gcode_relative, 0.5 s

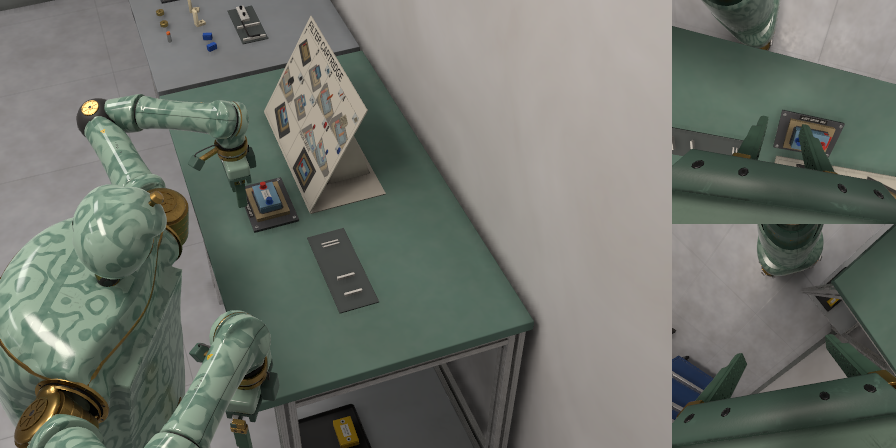R 382 -125 207, 0 1 -100, 0 100 1, 110. L 169 474 131, 0 0 -100, -50 87 0, 44. Base. Camera 739 -895 1461, -18 69 -70, 98 21 -5

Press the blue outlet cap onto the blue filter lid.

M2
